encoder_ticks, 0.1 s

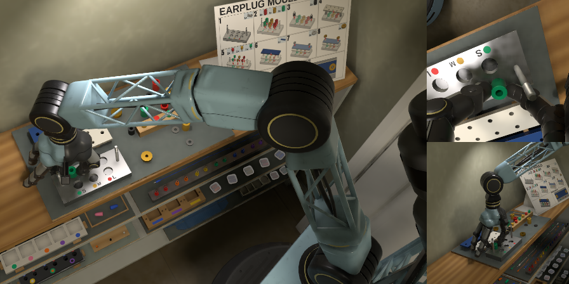R joints -9 27 20 93 -10 61 -16, 690 281 57, 3 2 -100, 66 75 3, 16, tips 0 -19 176, 30 102 174, 0 20 178, -30 95 176. Torso joints 260. Camera 187 508 1108, 25 -44 -86, -74 -66 12
1946,2350,2279,3103,1931,2737,1863,16,0,-19,176,30,102,174,0,20,178,-30,95,176,260

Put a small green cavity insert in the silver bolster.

1945,2351,2279,3104,1931,2735,1864,3,0,-19,176,30,103,174,0,20,178,-30,95,176,260
